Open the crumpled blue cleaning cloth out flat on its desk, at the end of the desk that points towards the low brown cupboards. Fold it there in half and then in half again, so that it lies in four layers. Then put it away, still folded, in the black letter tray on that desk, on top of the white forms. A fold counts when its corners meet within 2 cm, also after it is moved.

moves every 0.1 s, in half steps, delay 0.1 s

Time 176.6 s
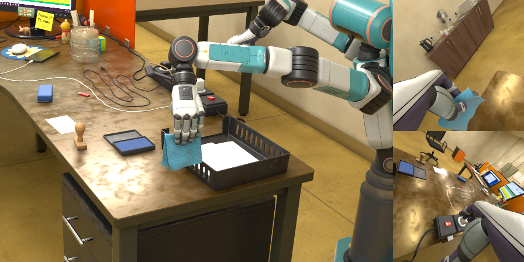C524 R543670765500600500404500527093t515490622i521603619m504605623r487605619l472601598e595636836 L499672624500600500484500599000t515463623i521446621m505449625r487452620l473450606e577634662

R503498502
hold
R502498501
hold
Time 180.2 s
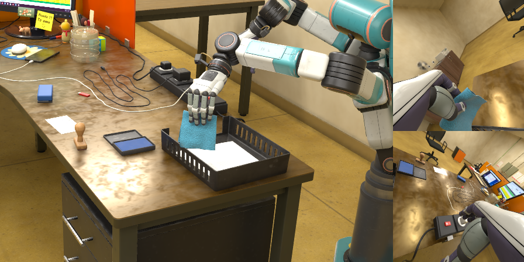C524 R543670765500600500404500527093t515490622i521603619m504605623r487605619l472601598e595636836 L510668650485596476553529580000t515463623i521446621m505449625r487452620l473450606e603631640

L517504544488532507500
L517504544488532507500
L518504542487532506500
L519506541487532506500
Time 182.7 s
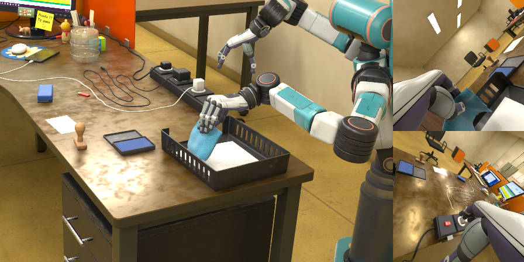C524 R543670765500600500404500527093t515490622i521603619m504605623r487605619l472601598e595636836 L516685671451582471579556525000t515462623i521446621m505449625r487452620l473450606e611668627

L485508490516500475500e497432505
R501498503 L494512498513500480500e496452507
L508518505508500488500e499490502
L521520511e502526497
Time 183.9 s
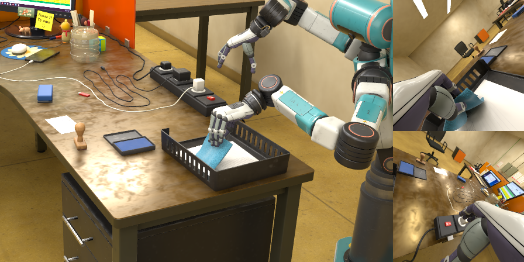C524 R544670765500600500404500527093t515490622i521603619m504605623r487605619l472601598e595636836 L526697676467592480588538530000t515462623i521446621m505449625r487452620l473450606e613675627

L524522515502500497500e502510501
R502498501 L524522515502500494500e499512502
L523524512504500493500e504516500
L521522511504500493500e504516500
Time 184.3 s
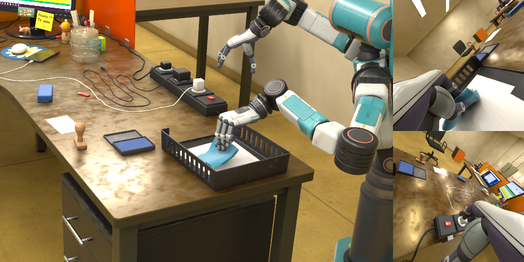C524 R543670765500600500404500527093t515490622i521603619m504605623r487605619l472601598e595636836 L530702680470593481589535530000t515462623i521446621m505449625r487452620l473450606e613678627

L516514505
L506504502501500498500
hold
hold
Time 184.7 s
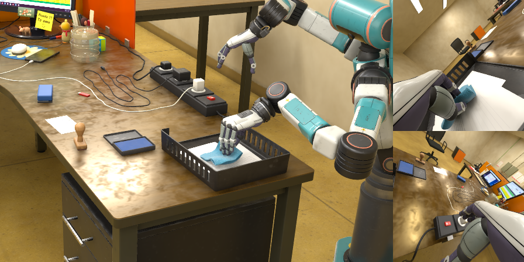C524 R543670765500600500404500527093t515490622i521603619m504605623r487605619l472601598e595636836 L533705681472594483590532531000t515463623i521446621m505449625r487452620l473450606e613680627

R500498500 L500498500501500498500t502479491l501501500
L502496501t501493497i500499501m499496500r499490502l497491502
L503496502501500498500t500519501i500475503m499471501r498466503l495470501
L506496502502500497500t500538500i500463502m499456499r500453500l498460497
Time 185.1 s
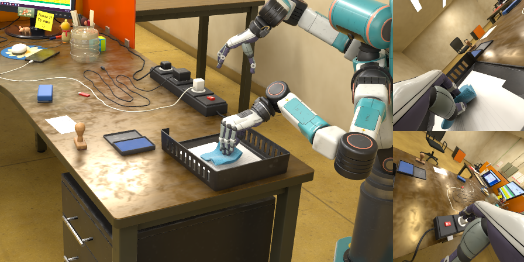C524 R543670765500600500404500527093t515490622i521603619m504605623r487605619l472601598e595636836 L533705681473595483590531531002t515462623i521445621m504446625r487447621l471446607e613680627

L504496500t500539499i500462499m500464498r500466499l500465494
R500500500 L502496501502498497500t500526497m501482497r502484497l503480494
R500500500 L504496500t500510498m501491498r501492498l503492497
L504496500501500498500t499503499m500495499
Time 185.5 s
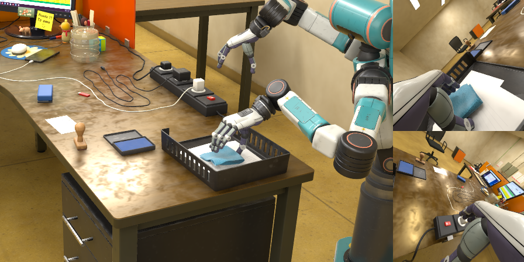C524 R543670765500600500404500527093t515490622i521603619m504605623r487605619l472601598e595636836 L534704681476596485590528532080t516500622i521405622m504407624r487407621l470406602e613679627

L504498500502500497500t498501500
L503494502t500501500l500498499
L505494503501500498500
L505496503502502497500
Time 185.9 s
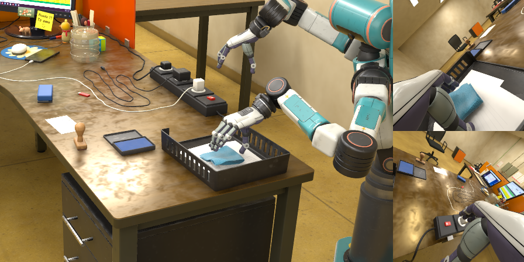C524 R543670765500600500404500527093t515490622i521603619m504605623r487605619l472601598e595636836 L535703682477596486591526533084t514502622i521403621m504402623r487402620l472404601e613678627

hold
L502494501502500497500
L500474500504500493500
L498454499505500492500
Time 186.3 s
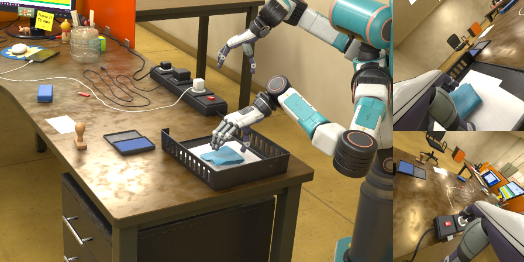C524 R543670765500600500404500527093t515490622i521603619m504605623r487605619l472601598e595636836 L535703682479597487592524532085t515502622i521403621m504402623r487402620l472403601e613678627

L494446494504500493500
L489446488504500493500
L486448484504500493500
L488452485503500495500
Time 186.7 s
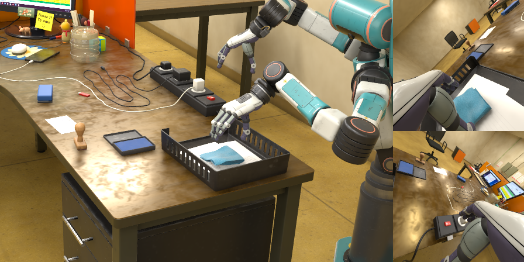C524 R543670765500600500404500527093t515490622i521603619m504605623r487605619l472601598e595636836 L533691680486599491593516533085t515503622i521403621m504402623r487402620l472403601e612665627

L494470491
hold
R500500500 L498500499
R499498502 L499500502
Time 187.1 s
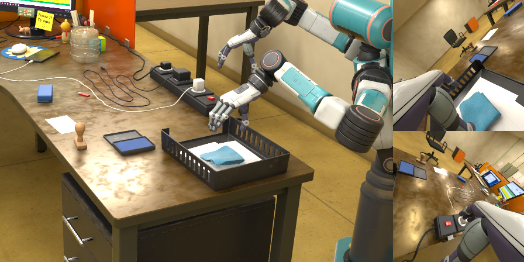C524 R544670765500600500404500527093t515490622i521603619m504605623r487605619l472601598e595636836 L533686678487599492593514533085t515503622i521403621m504402623r487402620l472403601e612661627

hold
hold
L489508502506490499500t500499500i500502500m500502500l500495498
L477518502508482498500t500495500i500505501m500505500r500504500l500498499
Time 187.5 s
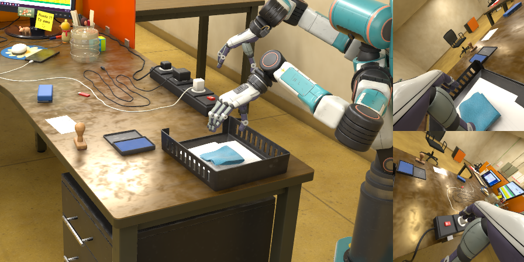C524 R543670765500600500404500527093t515490622i521603619m504605623r487605619l472601598e595636836 L532686679487599492593515533085t515503622i521403621m504402623r487402620l472403601e612660627

L473520501509480497500t500492500i500508502m500508500r500507500l500501501
L473520501511482498500t500489500i500503501m500510500r500510499l500506503
L473518504513482499500t500489500i500504501m500511500r500510499
L473520504513482499500t500491500i500505500m500511500r500510500l500506502
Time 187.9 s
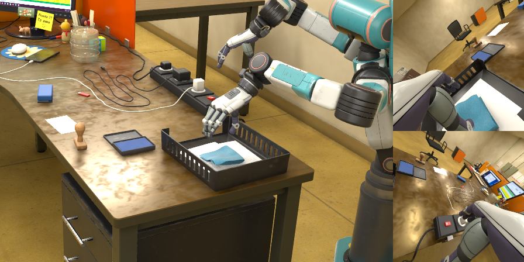C524 R543670765500600500404500527093t515490622i521603619m504605623r487605619l472601598e595636836 L526691680491600499587509548068t515494622i521409623m504412623r487411620l472404602e608643632

L473520504511482498500t500494500i500509501m500512500r500510500l501507503
L473520504511480498500t500495500i500510500m500512500r500511500l501507503
L473520504511480498500t500495500i500511500m500505500r500510500
L477522502510482499500t500495500i500509500m500505500r500505500l500506502
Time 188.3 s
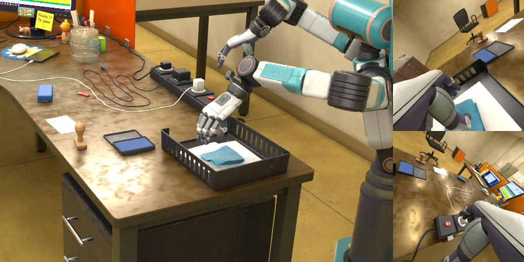C524 R543670765500600500404500527093t515490622i521603619m504605623r487605619l472601598e595636836 L520696681492599506579502561048t515485622i521419623m504426623r487423619l472412605e602637637

L483522501507488500500t500495500i500504500m500502500r500504500l500507502
L488518500504494500500t500494500i500504500l500509502
R500500500 L492520502t500502500i500504500m500502500l500510502
L496520500500498500500t500495498i499508499m500503499
